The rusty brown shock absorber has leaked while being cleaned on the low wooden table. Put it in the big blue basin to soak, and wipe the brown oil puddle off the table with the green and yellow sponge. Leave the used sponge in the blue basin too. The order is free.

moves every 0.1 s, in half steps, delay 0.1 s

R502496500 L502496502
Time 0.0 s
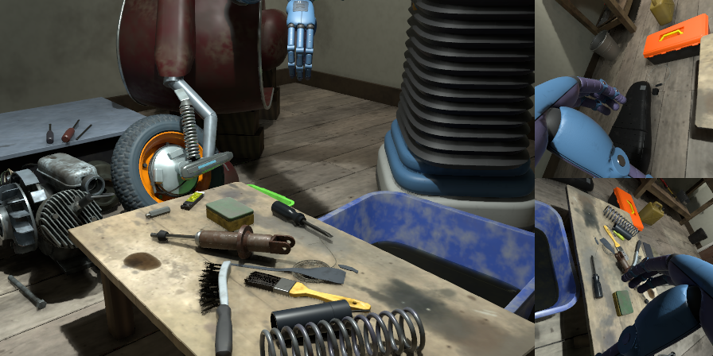C522 R519557572500600500490500401116t515473639i523611642m506611642r489611637e479518709 L620527450499600501510499600116t515527639i523389642m506389642r489388637e696543544

R498500494t500503501i500496500m500496500r500496500
R491506483500502500500t500504502i500495500m500495500r500495500
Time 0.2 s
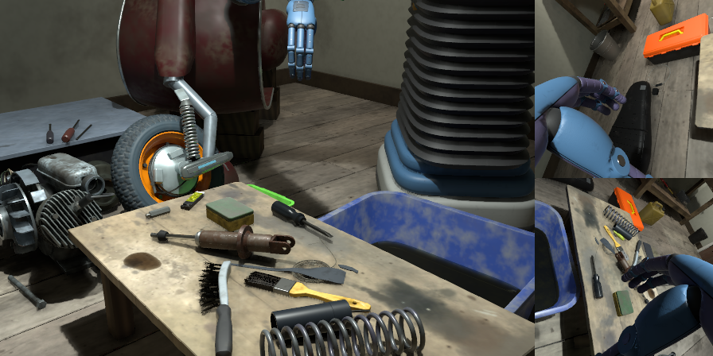C522 R519557572500600500490500401116t515473639i523611642m506611642r489611637e479518709 L620527450499600501510499600116t515527639i523389642m506389642r489388637e696543544

R481516463500504500500i500495500m500495500r500495500
R472526438500506500500t500505502i500495500m500495500r500495500
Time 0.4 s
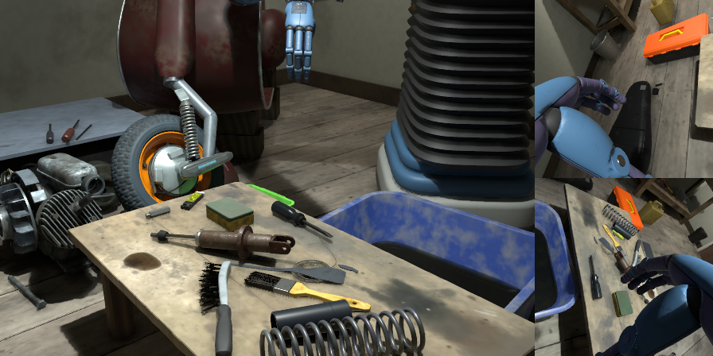C522 R518559569500600500489500401116t515476640i523606642m506607642r489607637e478518708 L621527450499600501510499600116t515527639i523389642m506389642r489388637e696543544

R464532421500506500500t500505501i500495500m500495500r500495500
R458538413498508500500t500506502i500498500m500499500 L502496500
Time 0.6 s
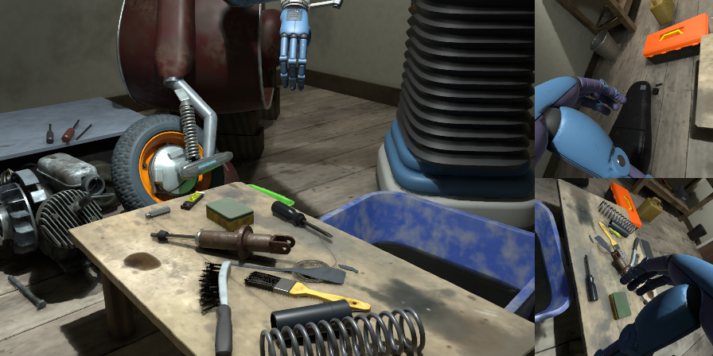C522 R514563559500600501486501401108t515480641i523602642m506603642r490603637e474518697 L620527450499600501510499600116t515527639i523389642m506389642r489388637e696543544

R458538411498508502500t500515503i500493501m500496500
R458538409498508502500t500501500i500499500m500499500
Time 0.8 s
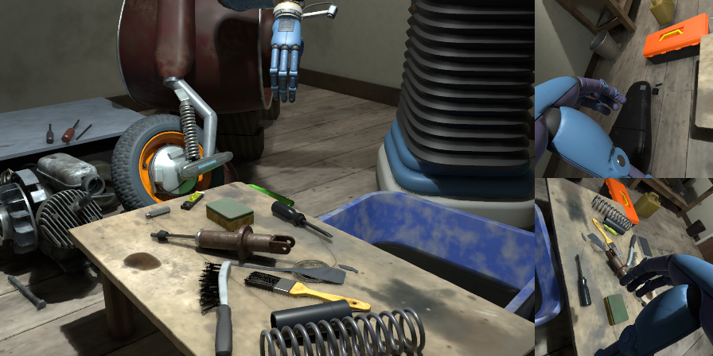C522 R510567552500600500484500401105t515483642i523602642m506603642r490602637e472519693 L620527450499600501510499600116t515527639i523389642m506389642r489388637e696543544

R458538409498508500500t500505501i500495500m500497500 L502496502
R456538411498508500500t500492498i500503500m500501500
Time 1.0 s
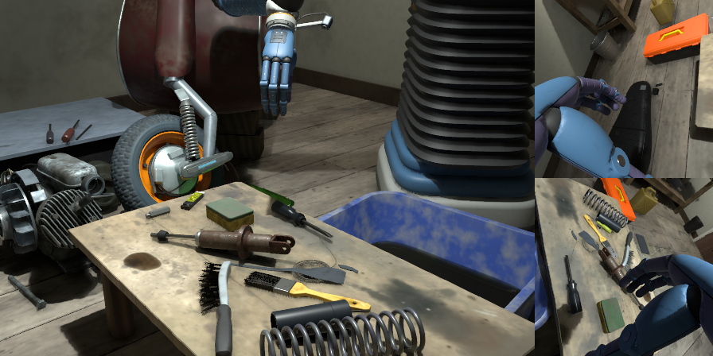C522 R504573540500600500480500402098t515487643i523599642m506601642r490602637e470522679 L620527450499600501510499600116t515527639i523389642m506389642r489388637e696543544

R454538411498508500500i500502500
R452538408498508500500m500501500
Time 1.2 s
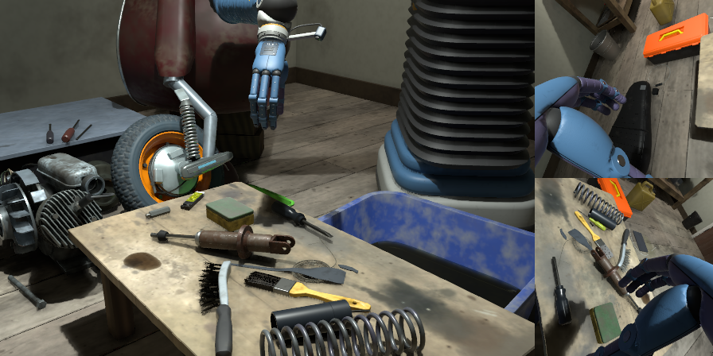C522 R499577530500600501477501403102t515483642i523600643m506601642r490602637e471526671 L620527450499600501510499600116t515527639i523389642m506389642r489388637e696543544

R454538409498508502500
R456538409498508502500
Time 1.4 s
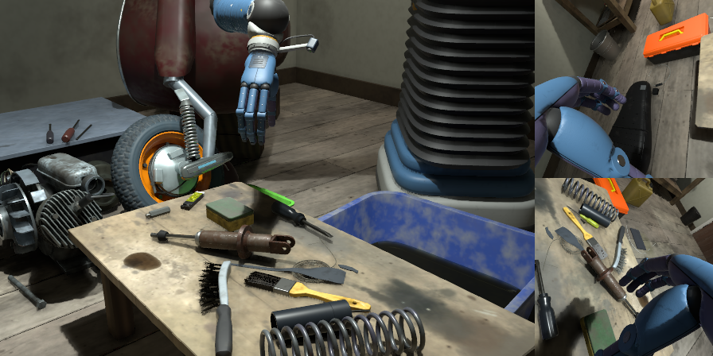C522 R494582520500600501474501403104t515482642i523600643m506601642r490602637e473530663 L620527450499600501510499600116t515527639i523389642m506389642r489388637e696543544

R458542409498508502500
R460546411498508500500
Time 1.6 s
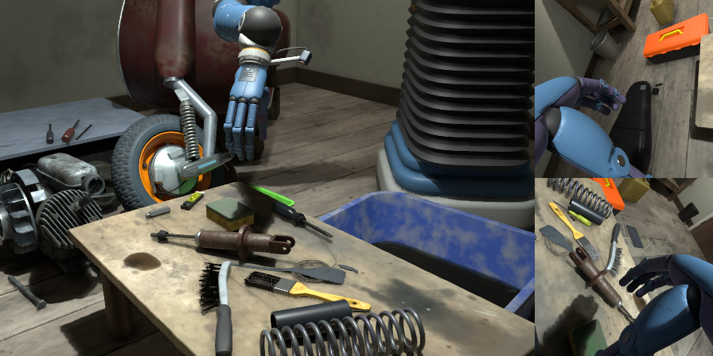C522 R490585513500600501472501404104t515482642i523600643m506601642r490602637e474533658 L620527450499600501510499600116t515527639i523389642m506389642r489388637e696543544

R464552417498508500500
R467556423498506502500
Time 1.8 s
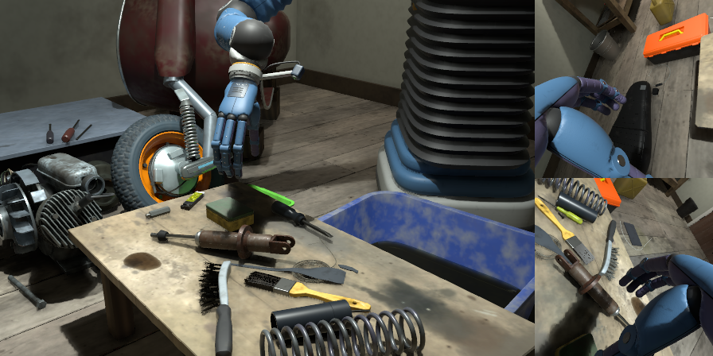C522 R486591504500600501469501405104t515482642i523601643m506601642r490602637e478538650 L620527450499600501510499600116t515527639i523389642m506389642r489388637e696543544

R471562432498506502500
R474564442
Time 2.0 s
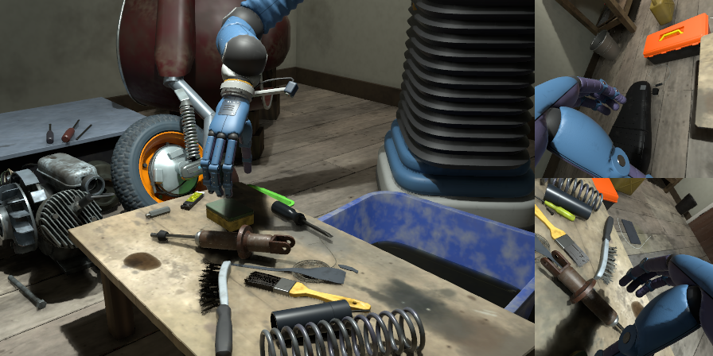C522 R481599494500600501467501406104t515482642i523601643m506601642r490602637e484544639 L620527450499600501510499600116t515527639i523389642m506389642r489388637e696543544

R481554457
R490540473498502502500
